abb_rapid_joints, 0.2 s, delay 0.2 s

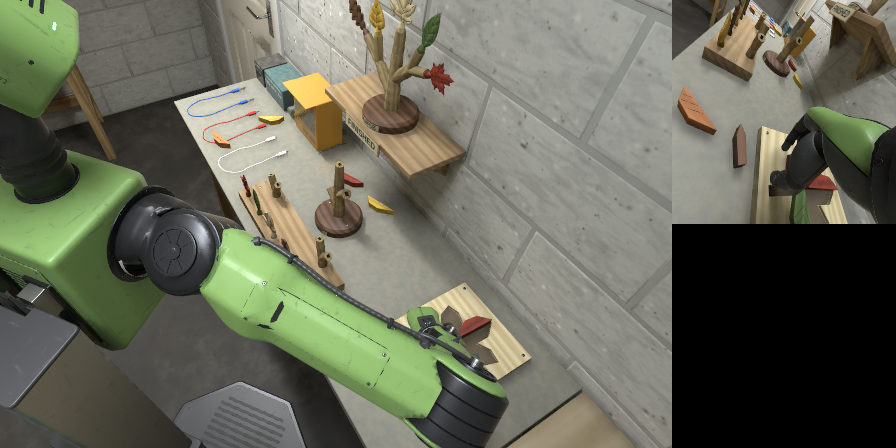R joints -54 79 98 3 53, 305 -455 75, 8 -11 -99, 89 45 3, 21, tips 15 21 124, 15 72 125, 6 43 74, -10 41 66. Torso joints 868. Base. Camera -156 -438 986, 60 24 -77, 37 -93 0
MoveAbsJ [-54.1,78.7,97.9,2.9,52.9], vmax, fine, tool0;
g_MoveTo 21.1;
Set_thumb [15.2,21.4,124.5];
Set_index [15.2,71.9,125.2];
Set_middle [5.9,43.1,74.1];
Set_ring [-10.0,40.6,66.0];
Set_torso [867.9];
Set_base [0.0,0.0,0.0];

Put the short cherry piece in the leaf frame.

MoveAbsJ [-53.9,68.6,113.0,-15.7,51.1], vmax, fine, tool0;
g_MoveTo 20.8;
Set_thumb [15.4,21.5,124.5];
Set_index [15.0,71.7,125.1];
Set_middle [5.7,43.2,74.3];
Set_ring [-10.0,40.6,66.1];
Set_base [0.3,0.0,0.0];
